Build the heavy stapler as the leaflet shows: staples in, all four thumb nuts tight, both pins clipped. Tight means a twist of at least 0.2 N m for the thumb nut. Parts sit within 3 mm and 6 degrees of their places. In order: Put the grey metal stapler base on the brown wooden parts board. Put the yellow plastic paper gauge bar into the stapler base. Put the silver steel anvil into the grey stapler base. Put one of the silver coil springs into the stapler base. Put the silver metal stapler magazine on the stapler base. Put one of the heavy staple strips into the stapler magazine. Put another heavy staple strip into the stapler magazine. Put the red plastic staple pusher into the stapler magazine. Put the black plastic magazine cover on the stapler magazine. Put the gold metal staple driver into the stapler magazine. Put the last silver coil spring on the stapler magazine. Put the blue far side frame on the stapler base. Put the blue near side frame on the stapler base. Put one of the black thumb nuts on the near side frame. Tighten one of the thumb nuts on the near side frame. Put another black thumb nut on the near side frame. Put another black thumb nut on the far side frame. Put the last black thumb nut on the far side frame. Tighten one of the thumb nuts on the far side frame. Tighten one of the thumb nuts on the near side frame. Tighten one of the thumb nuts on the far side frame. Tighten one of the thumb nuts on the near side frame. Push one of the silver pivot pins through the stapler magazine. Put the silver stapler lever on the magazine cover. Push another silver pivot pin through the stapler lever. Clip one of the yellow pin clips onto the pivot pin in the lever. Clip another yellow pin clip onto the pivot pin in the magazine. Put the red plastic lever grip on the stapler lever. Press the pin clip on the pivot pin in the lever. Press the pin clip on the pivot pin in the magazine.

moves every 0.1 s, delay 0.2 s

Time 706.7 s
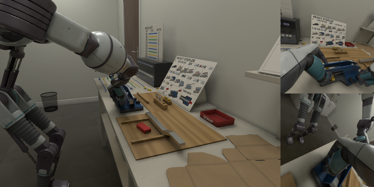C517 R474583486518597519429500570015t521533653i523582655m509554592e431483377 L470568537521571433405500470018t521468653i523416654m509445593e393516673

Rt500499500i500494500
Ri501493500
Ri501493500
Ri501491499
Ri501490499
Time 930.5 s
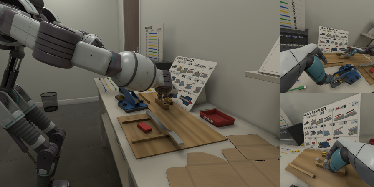C517 R536579497469570564590500543001t521543653i524574655m508554582e442503391 L463546558521571433405500470034t521480653i521405654m509445593e372496687

R500499500m500502498
R500498500
R500496500
R500494500
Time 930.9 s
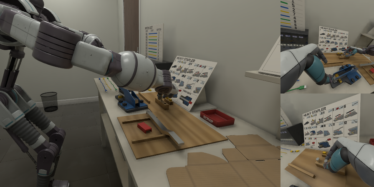C517 R536579497469570564590500543001t521543653i524574655m509555579e442503391 L463546558521571433405500470034t521480653i521405654m509445593e372496687

R500493500
R500492500
R501492500
R501492500
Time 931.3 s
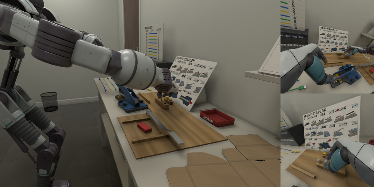C517 R536576497469570564590500543002t521543653i524574655m509556578e441502390 L463546558521571433405500470034t521480653i521405654m509445593e372496687

R500492500
R499492500
R500491500
R500490500
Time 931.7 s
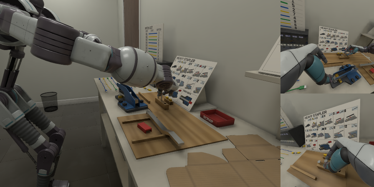C517 R536573497469570564590500543002t521543653i524574655m509556578e441500389 L463546558521571433405500470034t521480653i521405654m509445593e372496687

R500488500
R500488500
R500491500
R500494500e502493500
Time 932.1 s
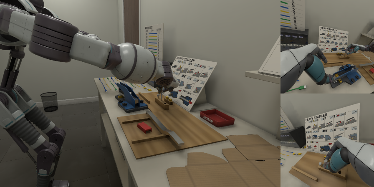C517 R536569497469570564590500543002t521543653i524574655m509556578e441498388 L463546558521571433405500470034t521480653i521405654m509445593e372496687

R500497500
hold
R500500500
hold
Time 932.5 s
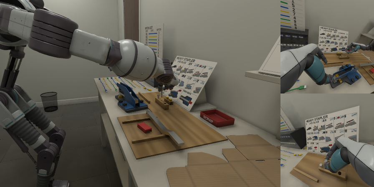C517 R536566497469570564590500543002t521543653i524574655m509556578e441496388 L463546558521571433405500470034t521480653i521405654m509445593e372496687

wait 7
R499497500498498499500
R497493500497496498500
R495486499495492496500
R493482498493490495500
R491479498491488494500
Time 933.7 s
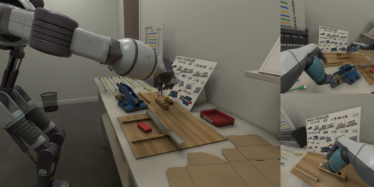C517 R536565497468572562589500546002t521543653i524574655m509556578e441494388 L463546558521571433405500470034t521480653i521405654m509445593e372496687

R489480498490487494500
R488484497491486493500
R486489495492487491500e498486496
R485494494493487490500 L500500500
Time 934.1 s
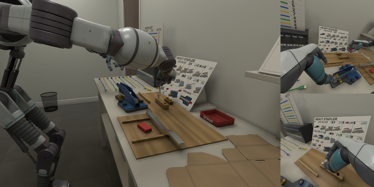C517 R532558496466581548581499559002t521543653i524574655m509556578e442488388 L463546558521571433405500470034t521480653i521405654m509445593e372496687

R484494493493488489500
R484495493493488490500
R483495494493487490500
R484496494492487490500t502508498
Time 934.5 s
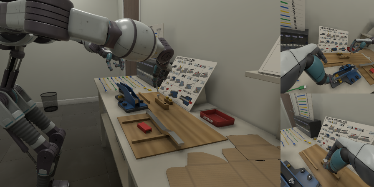C517 R526555493471590533569496573002t521543653i524574655m509556578e440483385 L463546558521571433405500470034t521480653i521405654m509445593e372496687

R484496495492487490500e494489493
R484496494493488490500
R484495493493488490500
R484495493493488489500
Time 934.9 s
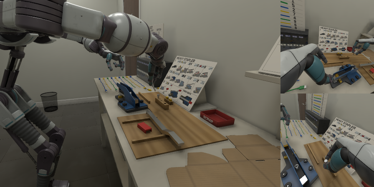C517 R520554490480596518554495584002t522543653i524574655m509556578e437480382 L463546558521571433405500470034t521480653i521405654m509445593e372496687

R483496493493487489500
R482499493493487490500
R482500493494488490500e488494490
R480503493497488489500
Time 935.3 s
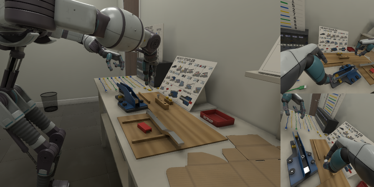C517 R513553487493600506538497592002t522543653i524574655m509556578e434478378 L463546558521571433405500470034t521480653i521405654m509445593e372496687

R479504493499487488500
R477509492500487489500
R478507493501487489500
R477508493500487488500
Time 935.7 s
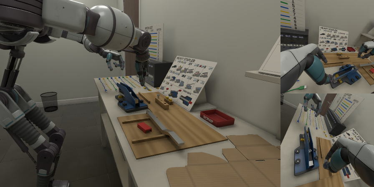C517 R506553484509600501521498598002t522543653i524574655m509556578e427477374 L463547558521571433405500470034t521480653i521405654m509445593e372496687

R478509493500487488500
R477510493500487488500e478503486
R478509493501488489500
R478509493501488489500
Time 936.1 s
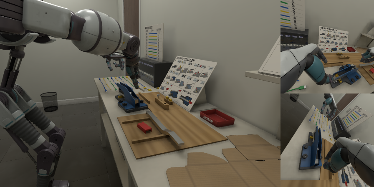C517 R498557481525597504502496600002t522543653i524574655m509556578e418480367 L463546558521571433405500470034t521480653i521405654m509445593e372496687

R478510492500487488500
R478509492500487488500
R479510492501487488500
R480512493502488488500
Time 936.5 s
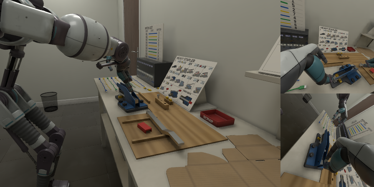C517 R489560478540591510484497599002t522543653i524574655m509556578e409481362 L463546558521571433405500470034t521480653i521405654m509445593e372495687

R481515495504488488500
R483519496505488488500
R485522497505489488500
R490522498505491490500
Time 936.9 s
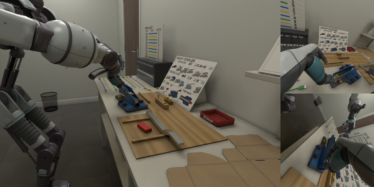C517 R482564476553582520466499594002t522543653i524574655m509556578e399483358 L463546558521571433405500470034t521480653i521405654m509445593e372495687

R494520500504493492500
R499516501
R502512503501499498500
R505510504
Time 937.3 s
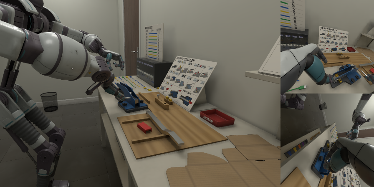C517 R477573476561572532454499589002t522543653i524574655m509556578e395486356 L463546558521571433405500470034t521480653i521405654m509445593e372495687

R505510503
R503507502
R502504501e505499502
R501502500
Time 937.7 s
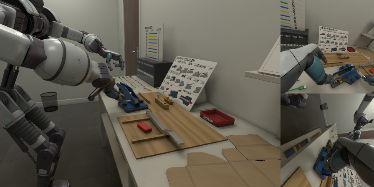C517 R479577477562571534453499588002t522543653i524574655m509556578e397488357 L463546558521571433405500470034t521480653i521405654m509445593e372495687

hold
hold
R500500500
hold
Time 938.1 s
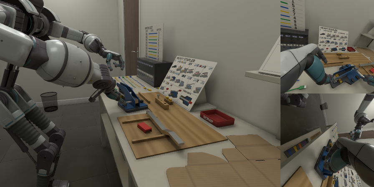C517 R479579477562571534454499589002t522543653i524574655m509556578e399488358 L463546558521571433405500470034t521480653i521405654m509445593e372495687

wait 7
R501500500500499499500
hold
R502500500500499499500
R502500500501499499500
R502500500501498499500
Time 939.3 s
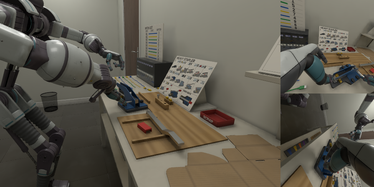C517 R480579478562571534453499588002t522543653i524574655m509556578e399488358 L463546558521571433405500470034t521480653i521405654m509445593e372495687

R501501500
hold
hold
hold
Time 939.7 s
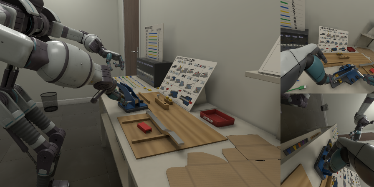C517 R481579478562570536451499587002t522543653i524574655m509556578e399489358 L463546558521571433405500470034t521480653i521405654m509445593e372495687

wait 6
R501500500
hold
R501500501
R501500501
R502499502
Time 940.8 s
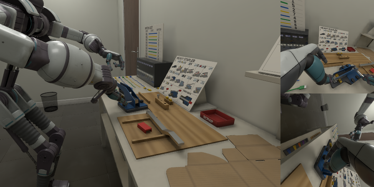C517 R481579478562570536451499587002t522543653i524574655m509556578e399489358 L463546558521571433405500470034t521480653i521405654m509445593e372495687

R503499502
R503500502
R503501501
R503500501
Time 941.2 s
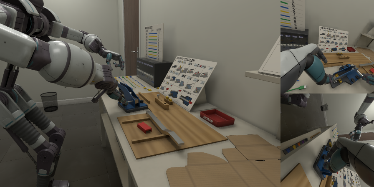C517 R482578479562570536451499587002t522543653i524574655m509556578e400489358 L463546558521571433405500470034t521480653i521405654m509445593e372495687

R503500501
R503500502
R502500502
R502500502
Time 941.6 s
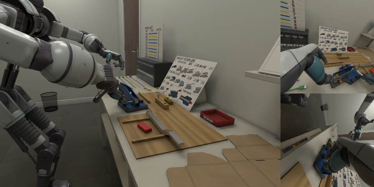C517 R483579479562570536451499587002t522543653i524574655m509556578e401490359 L463546558521571433405500470034t521480653i521405654m509445593e372495687

R502500501
R502500501
R501499501
hold
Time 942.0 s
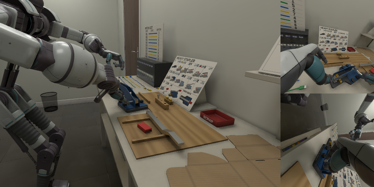C517 R484579479562570536451499587002t522543653i524574655m509556578e402490359 L463546558521571433405500470034t521480653i521405654m509445593e372495687

hold
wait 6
R501500501
hold
R502500501
